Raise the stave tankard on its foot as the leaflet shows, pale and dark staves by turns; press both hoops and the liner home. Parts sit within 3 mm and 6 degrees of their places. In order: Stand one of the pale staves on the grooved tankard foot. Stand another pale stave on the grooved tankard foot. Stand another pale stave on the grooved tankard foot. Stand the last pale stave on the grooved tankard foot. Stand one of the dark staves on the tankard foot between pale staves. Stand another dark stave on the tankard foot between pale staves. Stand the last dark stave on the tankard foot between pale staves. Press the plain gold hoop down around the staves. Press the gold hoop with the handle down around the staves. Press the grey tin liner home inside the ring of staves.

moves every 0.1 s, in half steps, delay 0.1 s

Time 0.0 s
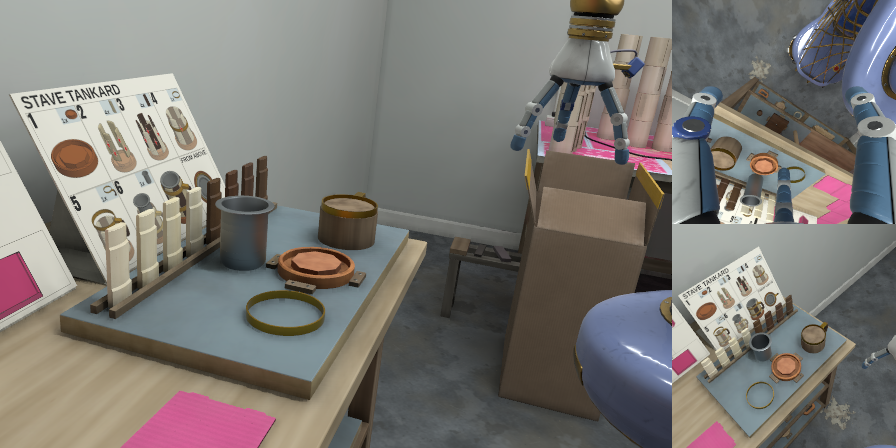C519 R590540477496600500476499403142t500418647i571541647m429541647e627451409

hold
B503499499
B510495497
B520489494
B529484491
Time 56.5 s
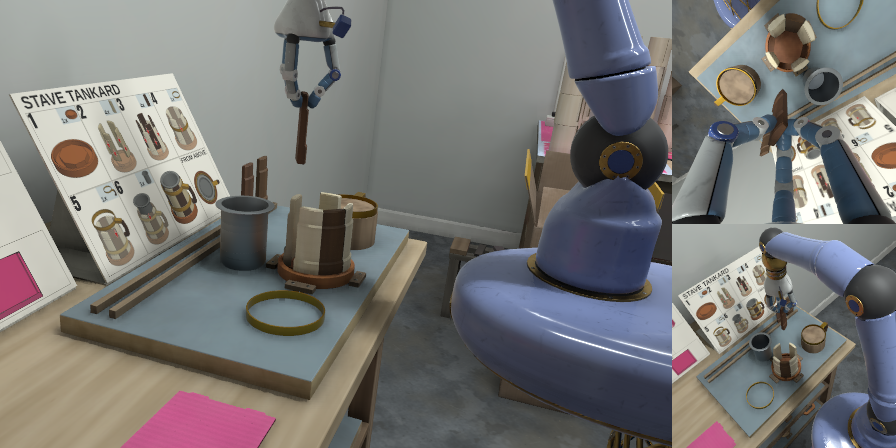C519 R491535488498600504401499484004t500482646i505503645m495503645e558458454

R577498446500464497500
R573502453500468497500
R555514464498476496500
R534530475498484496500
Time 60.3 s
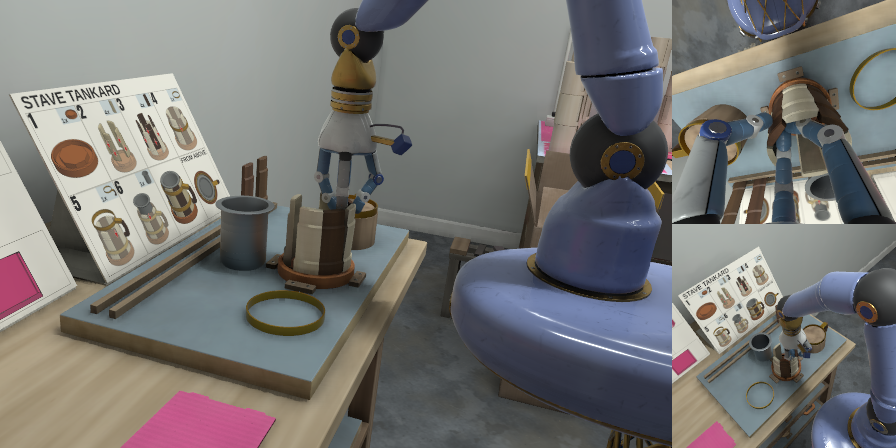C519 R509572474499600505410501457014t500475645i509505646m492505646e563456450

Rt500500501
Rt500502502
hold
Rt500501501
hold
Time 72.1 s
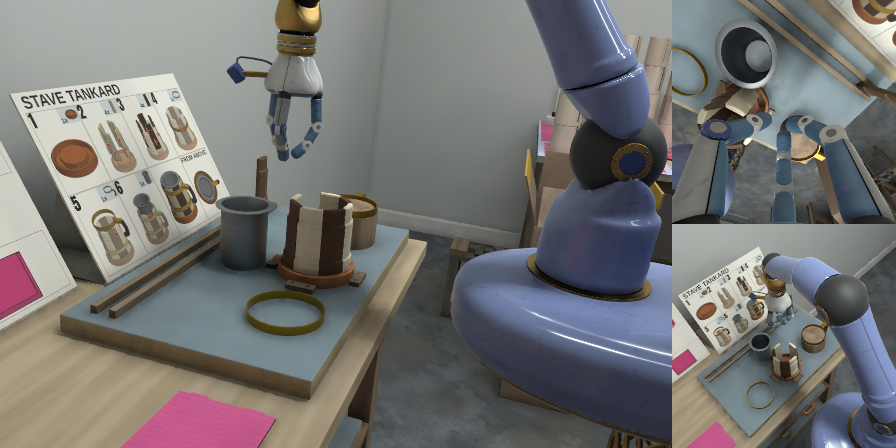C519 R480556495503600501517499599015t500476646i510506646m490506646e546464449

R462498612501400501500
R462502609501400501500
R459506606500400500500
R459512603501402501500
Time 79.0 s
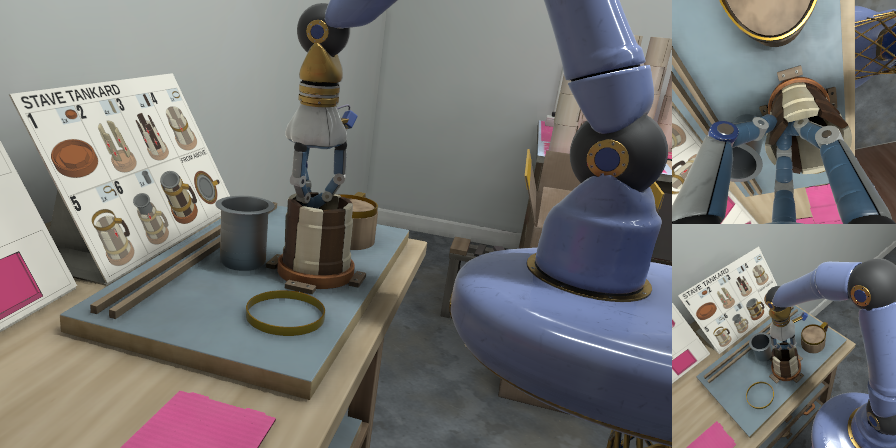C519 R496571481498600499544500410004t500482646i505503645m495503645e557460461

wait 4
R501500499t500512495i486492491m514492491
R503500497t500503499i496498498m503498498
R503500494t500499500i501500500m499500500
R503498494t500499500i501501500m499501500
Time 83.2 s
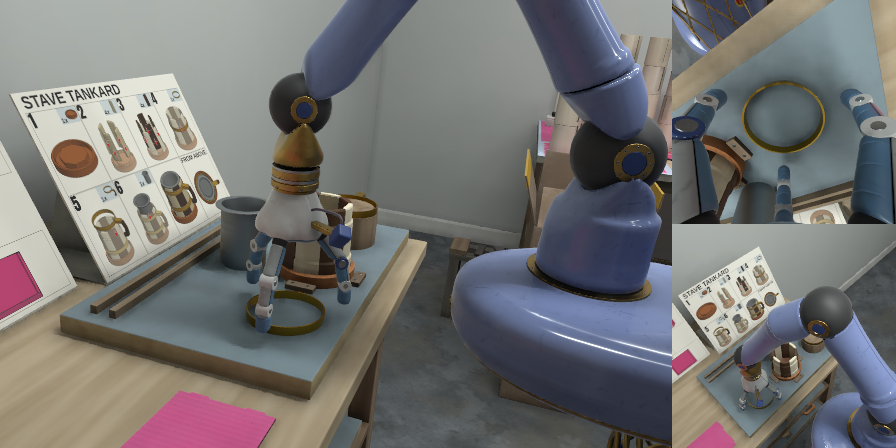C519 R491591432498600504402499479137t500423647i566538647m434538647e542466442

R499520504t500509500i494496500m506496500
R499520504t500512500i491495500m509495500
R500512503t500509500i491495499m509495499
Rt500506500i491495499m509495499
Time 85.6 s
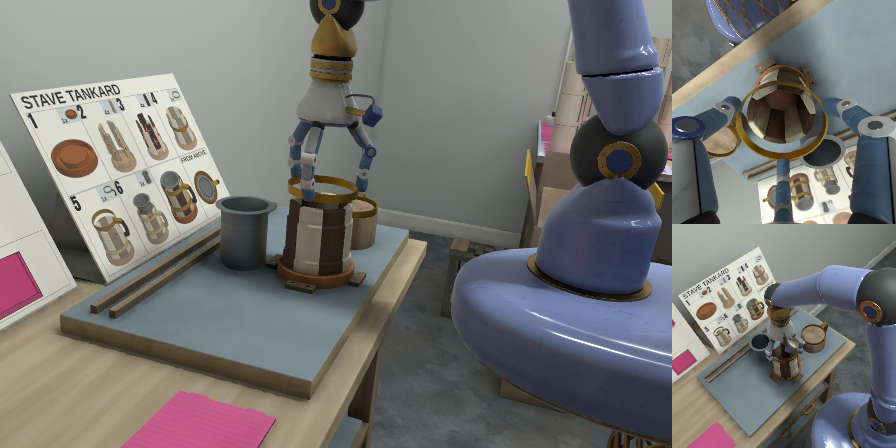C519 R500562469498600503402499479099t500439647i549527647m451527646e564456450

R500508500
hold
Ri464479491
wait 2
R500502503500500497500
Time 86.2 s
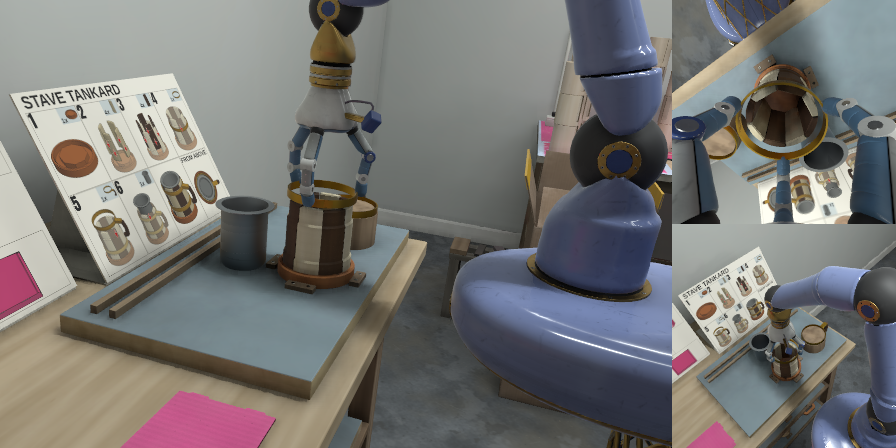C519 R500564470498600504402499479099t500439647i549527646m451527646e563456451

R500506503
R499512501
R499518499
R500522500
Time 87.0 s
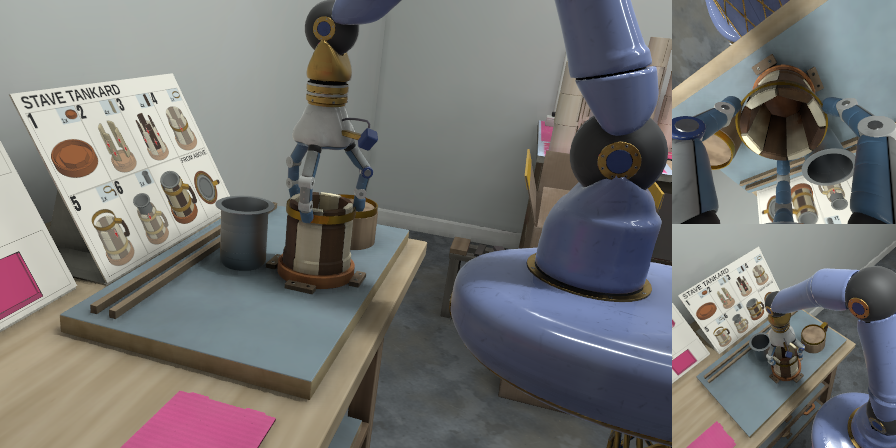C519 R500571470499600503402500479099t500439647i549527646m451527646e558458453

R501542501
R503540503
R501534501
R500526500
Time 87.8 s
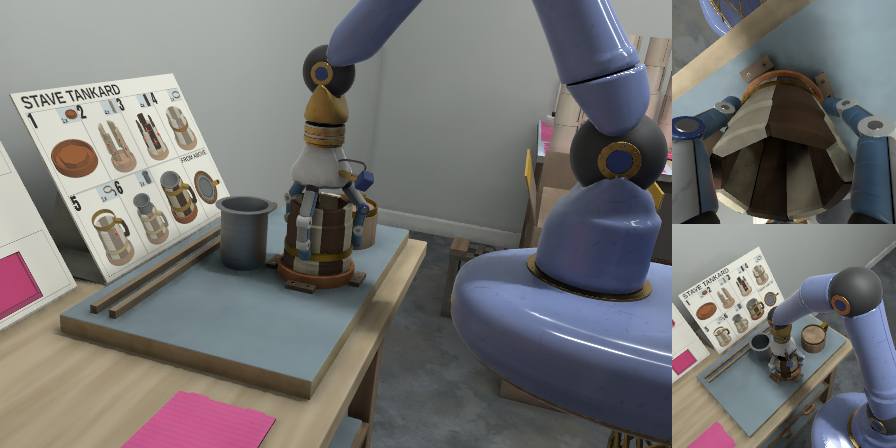C519 R500585470499600503402500479099t500439647i549527646m451527646e551462455

R500506500
R500508500
Rm536478491
hold
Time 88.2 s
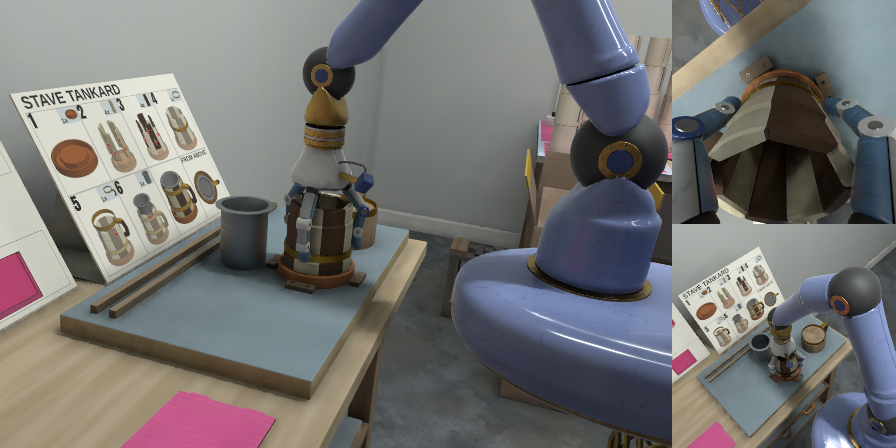C519 R500585470499600504402500479099t500439647i549527646m451527646e550463456

hold
R501504501t500514500i481489498m519488498
R503502500t500501500i500500501m500500501
R503498500t500499500i501500500m499500500
R500496500t500498500i501500500m499500500
R500492500t500498500i501500500m499500500
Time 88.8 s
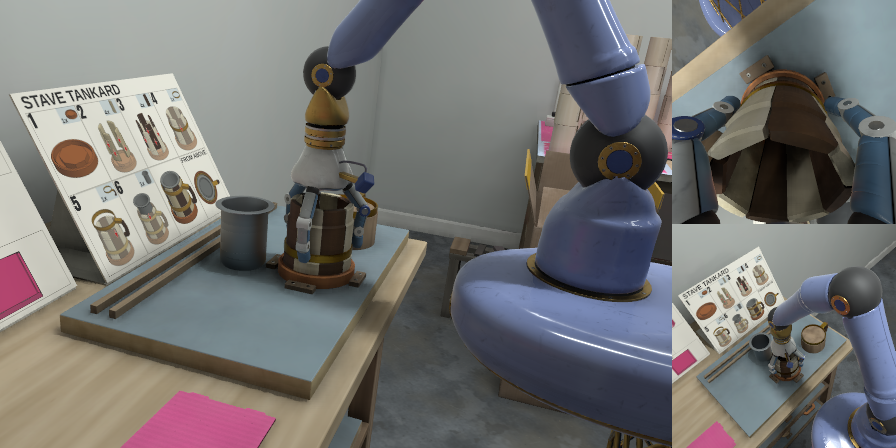C519 R500585470499600504402500479104t500438647i551529647m449529647e550462455

R500482500t500497500i502501500m499501500
R500456500t500494500i507505500m493505500
R501430499t500490500i511507500m489507500
R501406499t500490500i511507500m489507500
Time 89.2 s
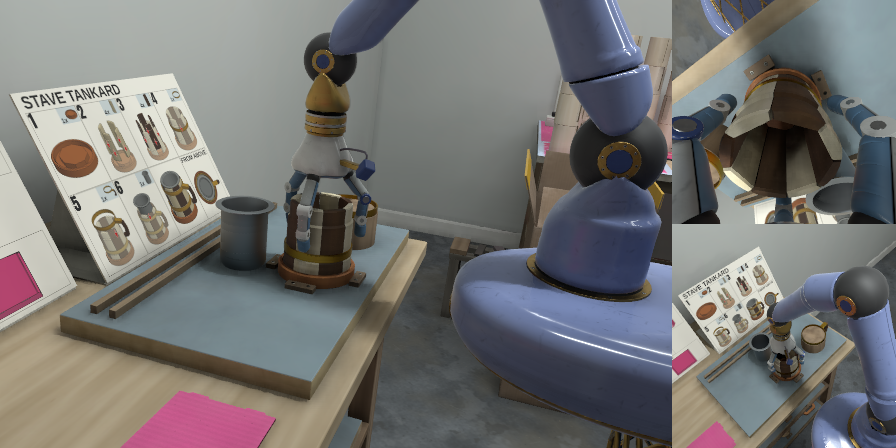C519 R500579470499600504402500479115t500432647i556531647m444532647e553461454

R500394503t500495500
R505408515
R512432531
R521460560
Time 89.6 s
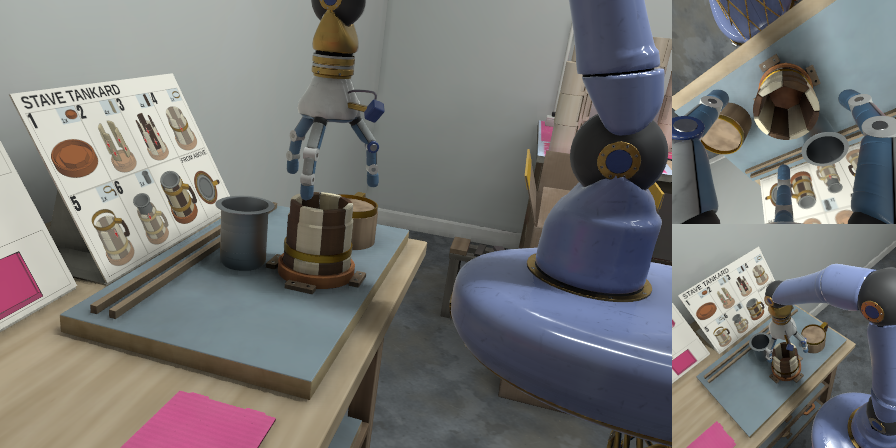C519 R501559472499600504402499479133t500425647i565537647m436537647e565456451

R530484588
R537504608500502500500
R538518615
R535540609
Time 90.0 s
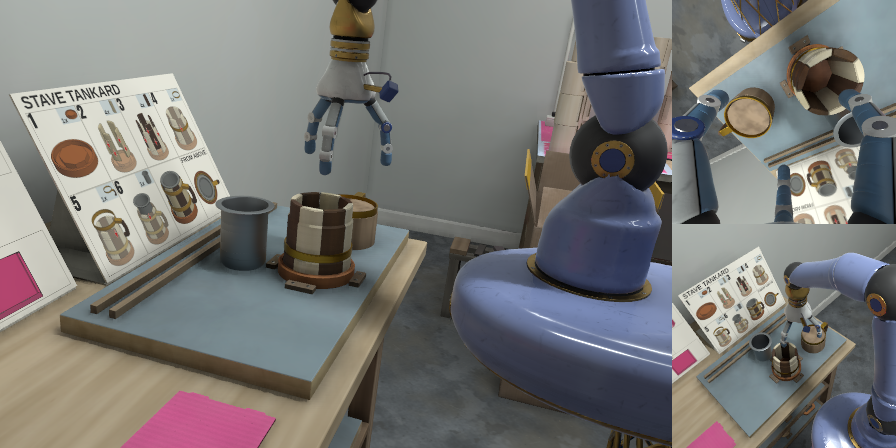C519 R508556491499600503402499480133t500425647i565537647m435537647e567455454

R530562597
R522576567501500501500
R513576536
R503556514
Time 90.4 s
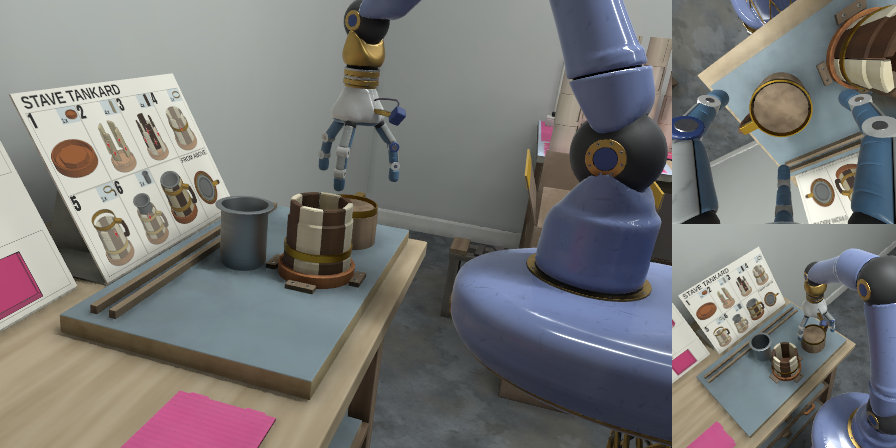C519 R513570509498600503402499480133t500425647i565537647m435537647e561460464

R499534504
R497516500
R499508499
R499502499
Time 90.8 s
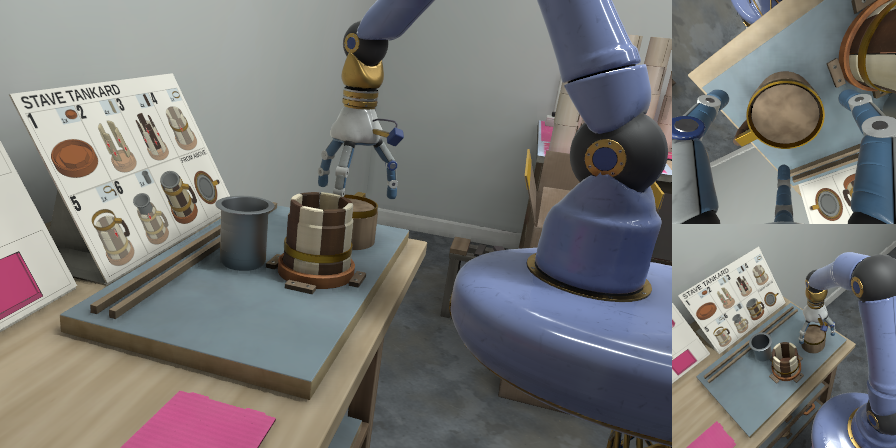C519 R513576510498600503402499480133t500425647i565537647m435537647e558462468

hold
hold
hold
R501512496t500506500i495498500m504498500
R501524493t500512500i491495500m509495500
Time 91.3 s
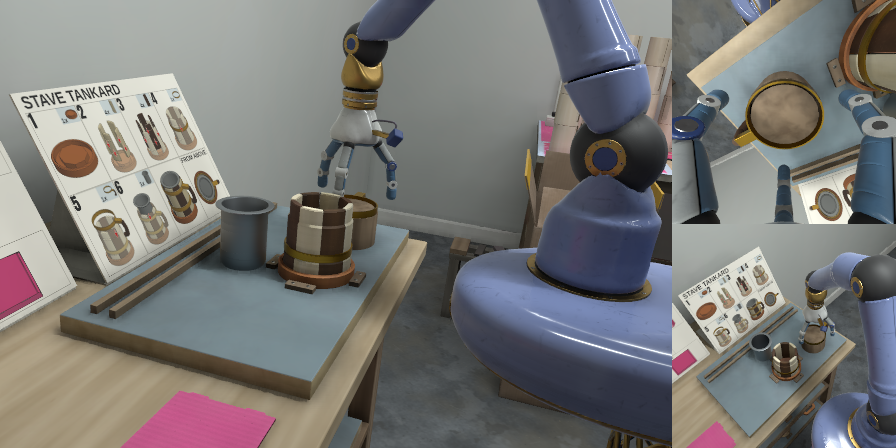C519 R513577510498600503402499480133t500425647i565537647m436537647e558462468

R500524494t500511500i490495500m510494500
R500516497t500507500i490495500m510494500
Rt500504500i490495500m510494500
Rt500504500i490494500m510494500
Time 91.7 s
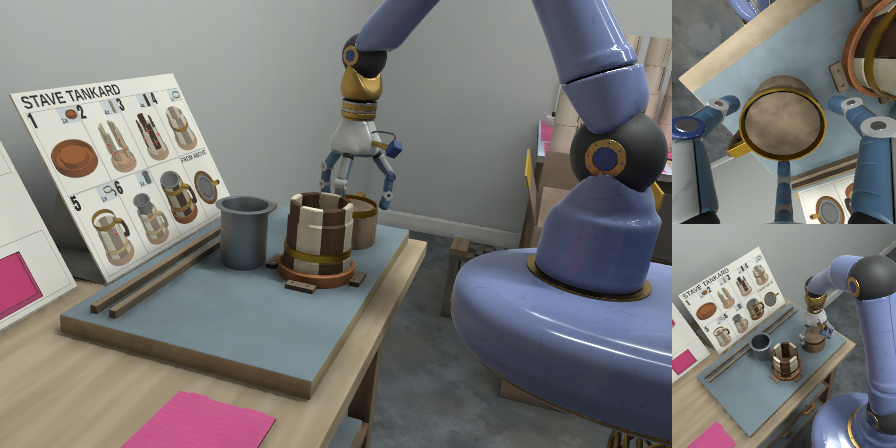C519 R513581509498600503402499480106t500438647i553531647m448530647e556464469

Rt500506500i490494500m499500500
R500498500t500502500i500499500m500500499
R500492500t500507500i487493499m515492499
R500482500t500519499i474484495m530483495
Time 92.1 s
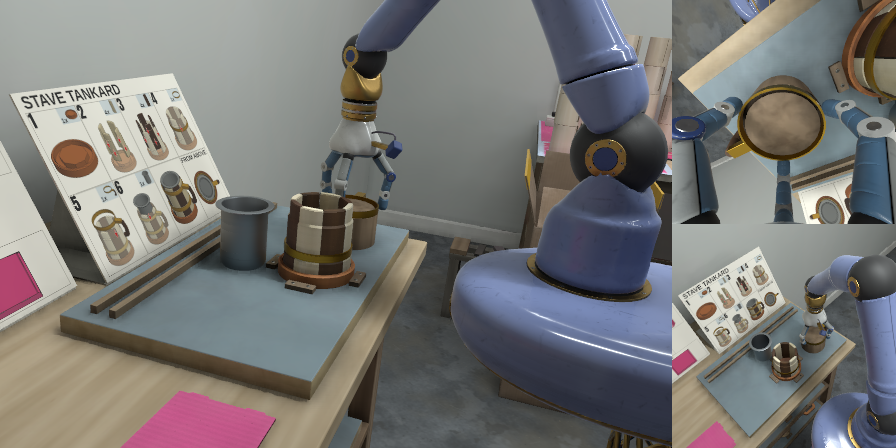C519 R513581509498600503402499480099t500440647i548528647m450528646e556464469

R500456503t500528497i463478489m537479490
R500432503t500528497
R500408500m535480491
R498396493i464480490
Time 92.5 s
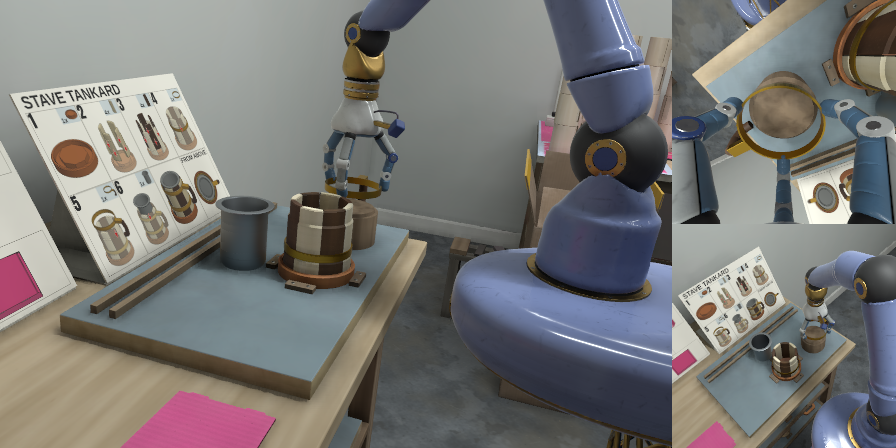C519 R513570509498600503402499480094t500441647i546526646m454526646e559461466

R492406473
R484428450
R472458425
R464482407
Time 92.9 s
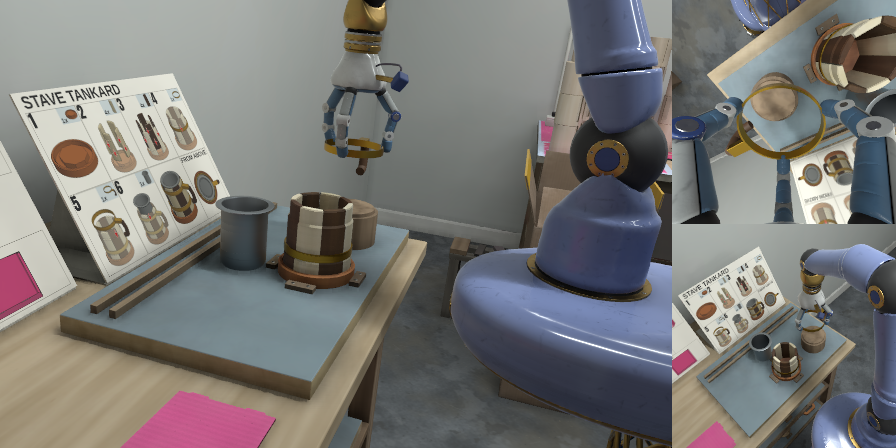C519 R511552501498600504402498480094t500441647i546526646m453526646e567456458

R461502395
R462516394i464478490
R467536406
R475552425500498500500
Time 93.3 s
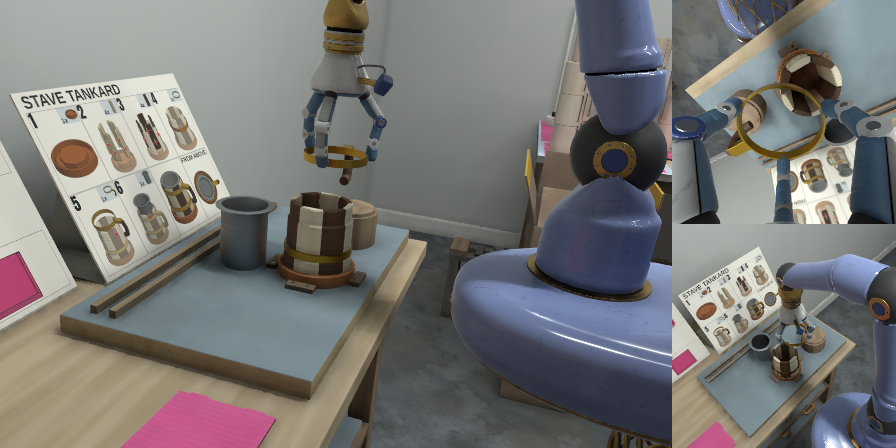C519 R503554480498600504402499480094t500441647i546526646m454526646e568455452

R487546450
R495528473
R498516490
R498512496
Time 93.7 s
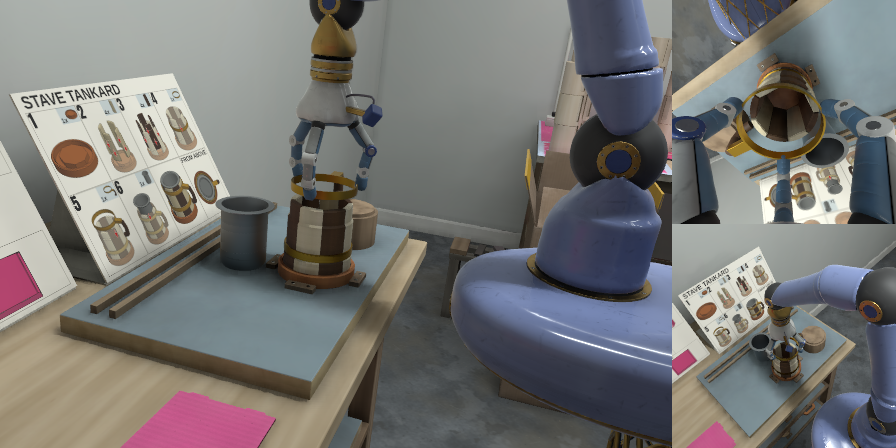C519 R500562470498600504402499479094t500441647i547526646m454526646e564456451

R500508497
R500504497
R500502500
Ri465478490m534479491
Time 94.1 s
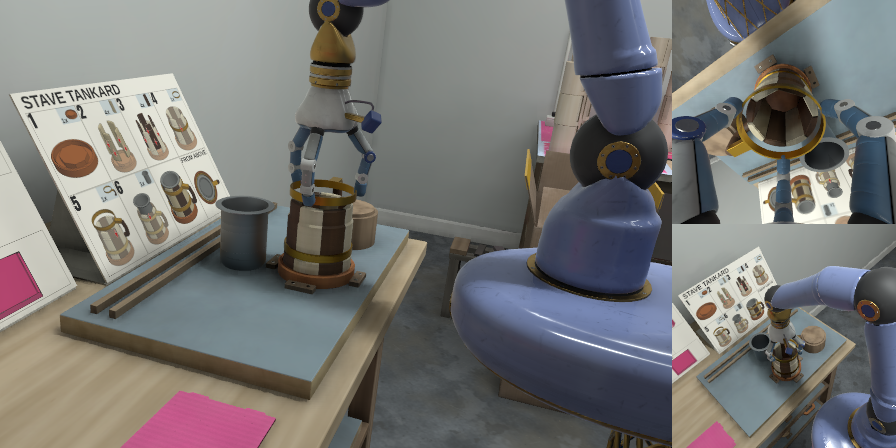C519 R500564470498600504402499479094t500441647i547526646m454526646e563456451

hold
hold
R500500500
R499504499501504499500
R500508497
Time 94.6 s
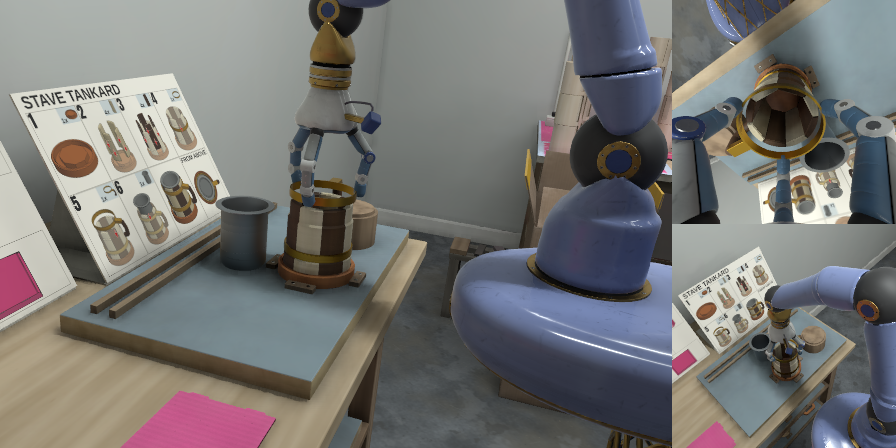C519 R500565470499600504402499481094t500441647i547526646m454526646e562456451

R501508499503502500500
R503508500
R500508500
R500508500
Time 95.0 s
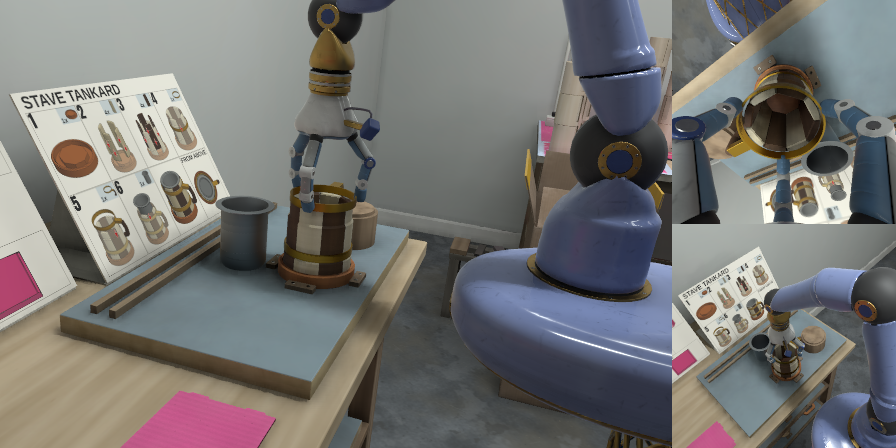C519 R500566470499600505402500481094t500441647i547526646m454526646e562457451

R500508500
R500510500
R500510500i465477490m533479491
R500510500
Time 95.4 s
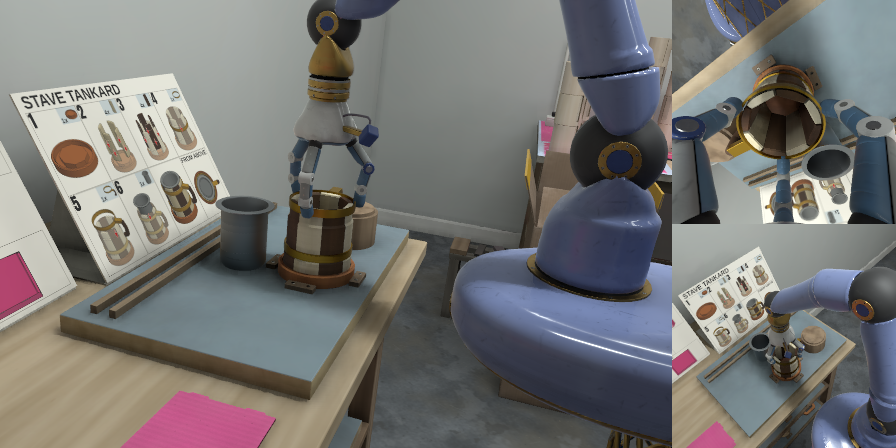C519 R500569470499600505402500481094t500441647i547526646m454526646e560457451

R503508500
R501508499
R500510500
R500510500
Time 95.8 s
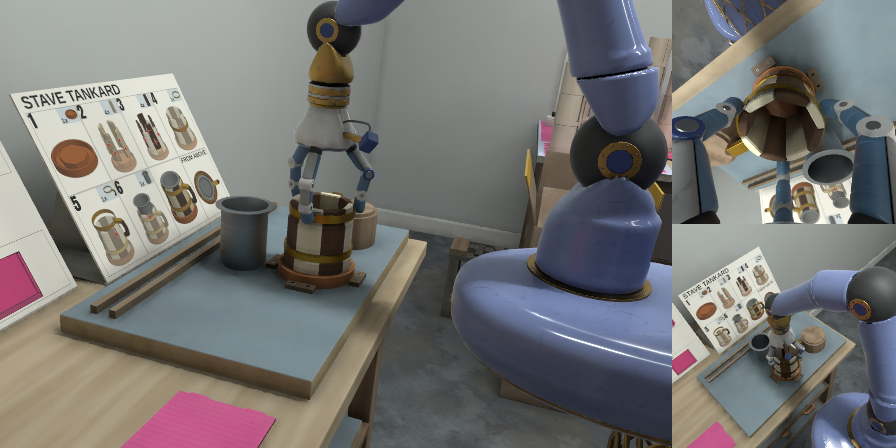C519 R500571469499600505402500481094t500441647i547526646m453526646e559458452

R500506500
R501504499
R501506499
hold
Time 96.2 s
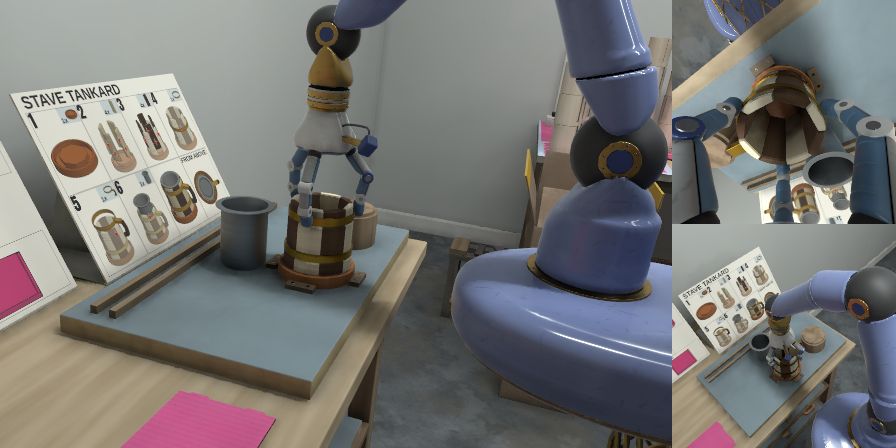C519 R500572470498600505402500481094t500441647i546526646m453526646e559458452

hold
Rt501521499i473482494m525484495
R501500499t500507501i491494500m509494500
Rt500499500i501500500m499500500
R501498499t500499500i501500500m499500500
R501490499t500499500i501501500m499501500
R501478499t500498500i502501500m499501500
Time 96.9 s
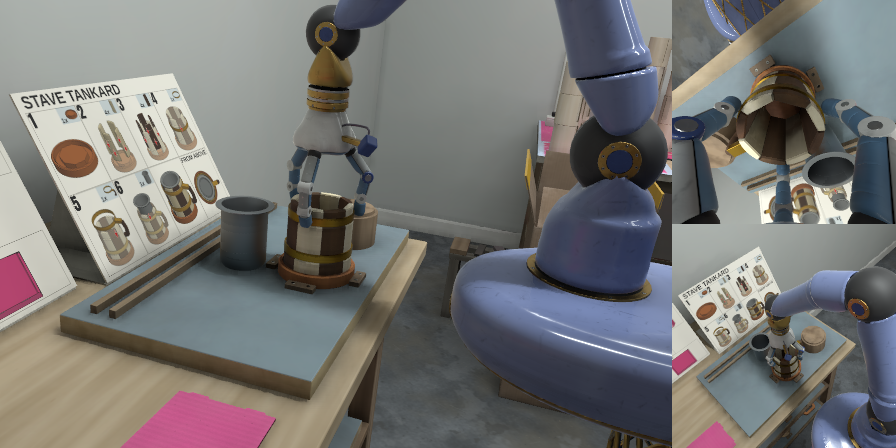C519 R500572469499600505402500481099t500439647i548527646m451527646e559458452

R500456497t500495500i506503500m495503500
R496436499t500491500i510506500m491506500
R483438501499494499500t500490500i512507500m489508500
R465452506499486499500t500494500
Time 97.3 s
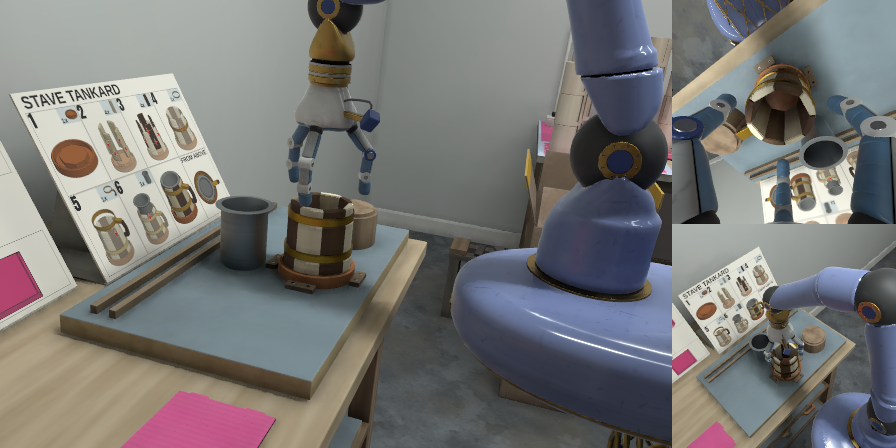C519 R499561469498600505402499481115t500431647i556531647m444531647e563456450

R434474512497474500500t500499500i504503500
R409492516497466500500
R397512517500464500500
R404526515499468501500
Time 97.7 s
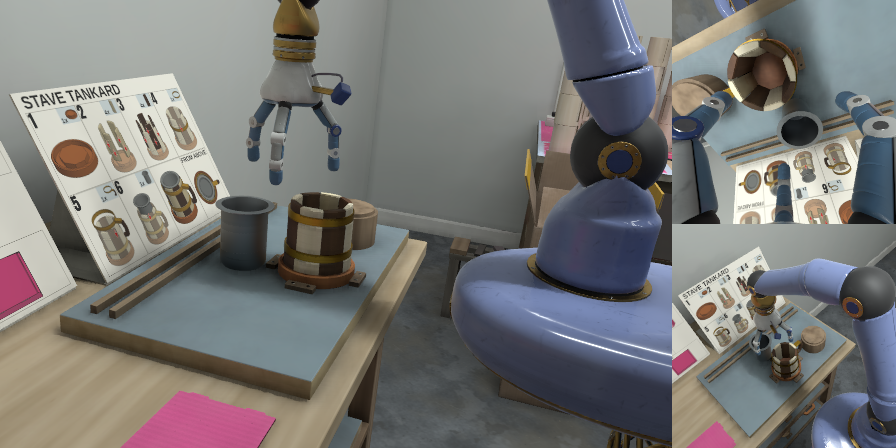C519 R482557473499600503409500459127t500428647i562535647m438536647e551462455

R432544511499476501500
R463558507500484503500
R485548502
R496530502
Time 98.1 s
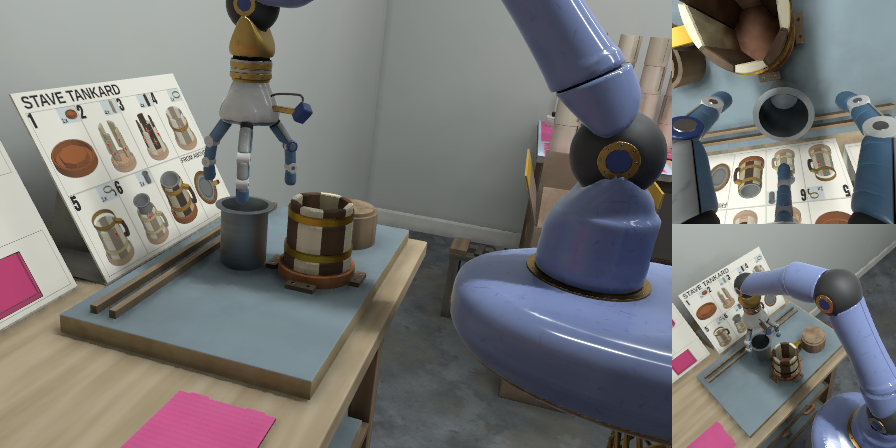C519 R472566474498600502415500448127t500428647i562536647m438536647e542468459

R500514503
R499508501
hold
hold
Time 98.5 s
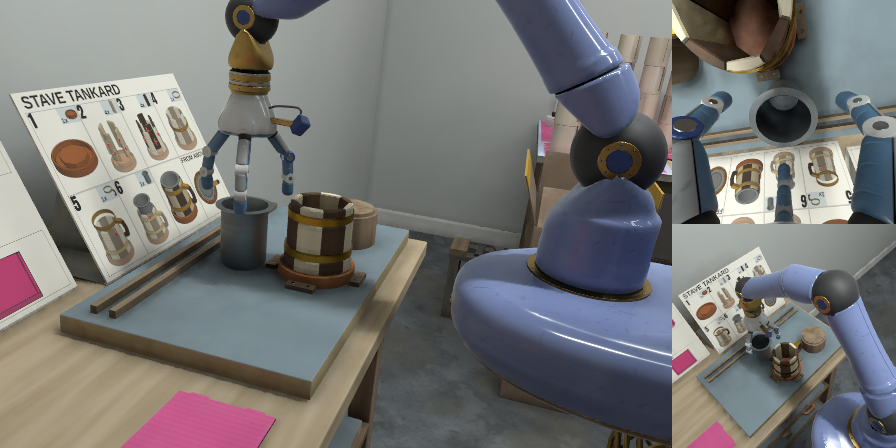C519 R472569475497600503415499448127t500428647i562536647m438536647e540470459

hold
R501514501t500506500i496498500m505497500
R500530503t500512500i491495500m509494500
R499532501t500511500i490494500m510494500
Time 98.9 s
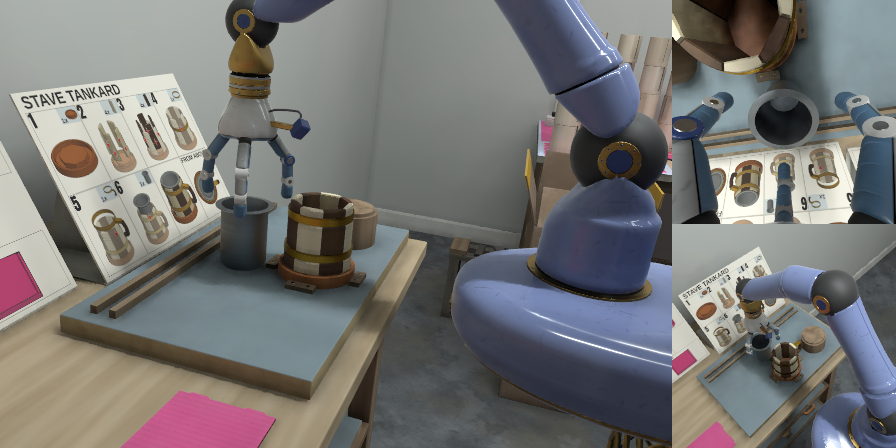C519 R472571475497600503415499448121t500432647i560534647m441534647e540470459

R499522501t500507500i490494500m510494500
R500510500t500504500i490494500m510494500
Rt500504500i490494500m510494500
Rt500506500i490494500m510494500
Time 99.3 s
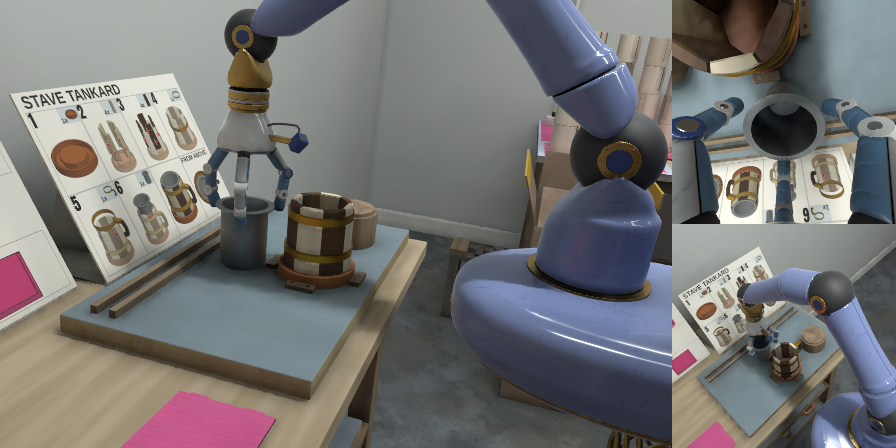C519 R472576475497600503415499448094t500442647i547527647m454527647e538472460

Rt500508500i490494500m510494500
Rt500508500i490495500m509495500
Rt500508500i501501500m500501500
R500492500t500501500i496498499m505498499
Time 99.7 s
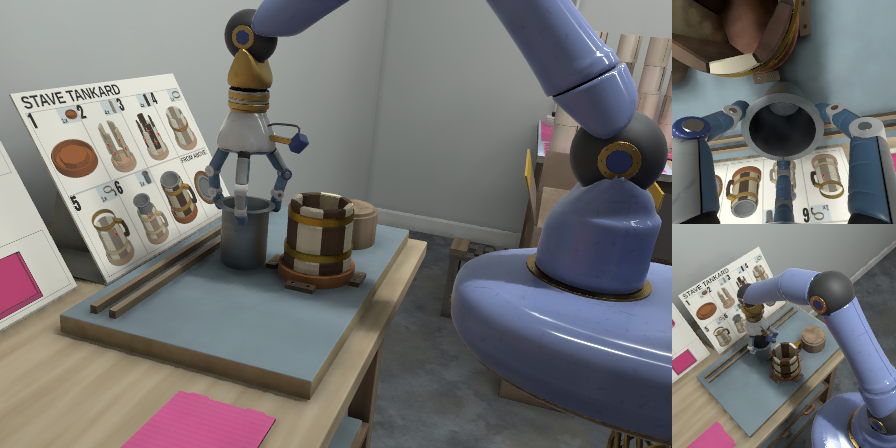C519 R472576475497600503415499448076t500449647i538522647m462521647e538472460

R500480500t500506499i487492497m513492497
R500452500t500511498i478487494m521487494
R499422501t500514498
R503394500i483490495m516491495
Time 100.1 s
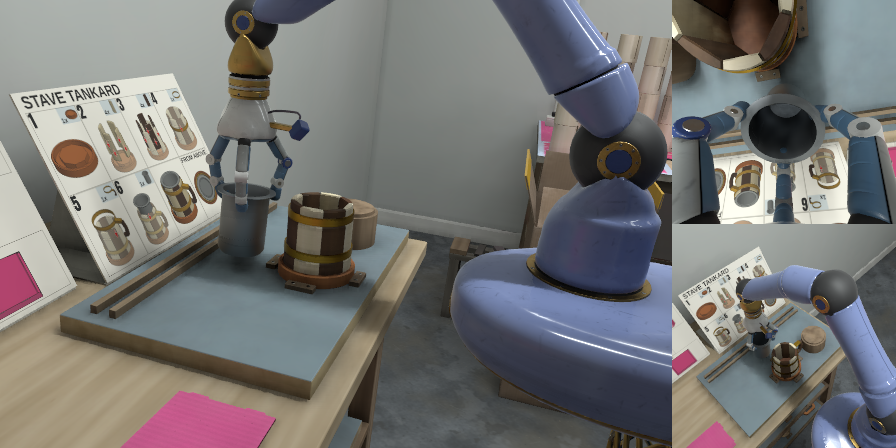C519 R471569475497600503415499448070t500450647i535520646m466519646e540470460

R508380497
R525386493
R548404490
R579432483
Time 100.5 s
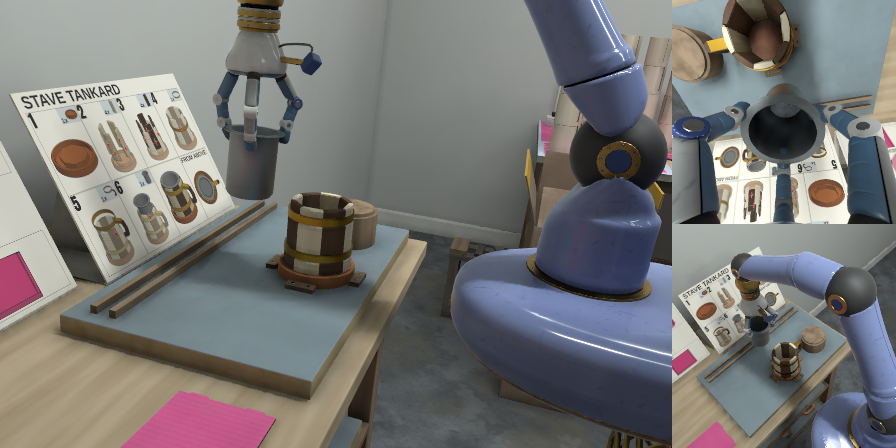C519 R475545474497600503415498448070t500451646i535520646m466519646e548464456

R601462479499500501500
R603488481
R590506485
R561518494m515490495
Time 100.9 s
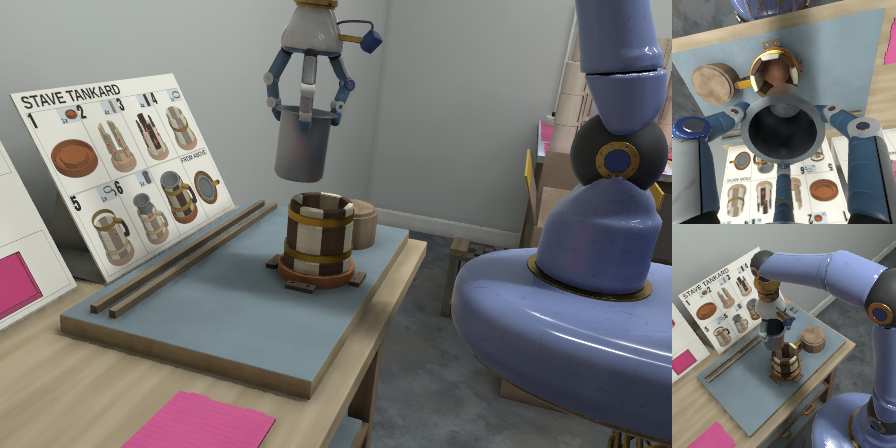C519 R495539470495600502415497448070t500451646i535520646m466519646e567455450

R532524497
R513522501499500499500
R503518503
R500510503i484490496m515490496
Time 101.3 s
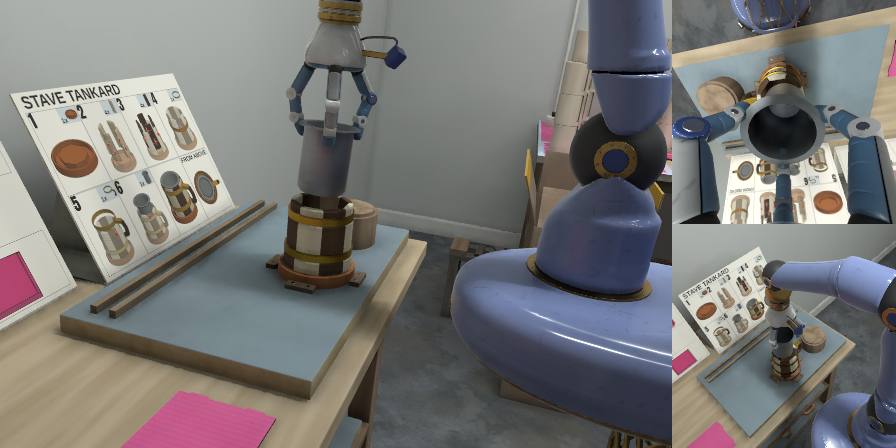C519 R501543470495600502415497448069t500451646i535520646m466519646e573453447

R499506501
hold
hold
hold
R500500503503500494500
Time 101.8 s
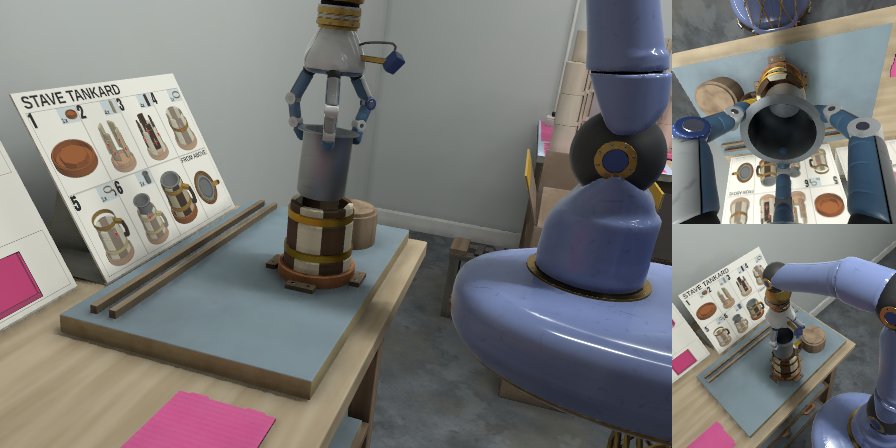C519 R501544470495600502415497448069t500451646i535519646m466519646e572453448

R497502506507500490500
R497510506i485489496
R501518501
R503518500
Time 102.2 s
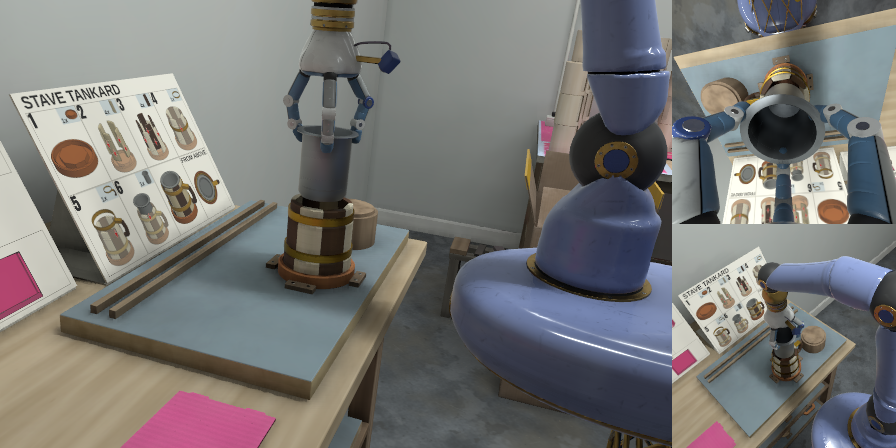C519 R500545471500600505415502448069t500451646i535519646m466519646e569454449

R500516500
R500522500
R500530500
R499538501
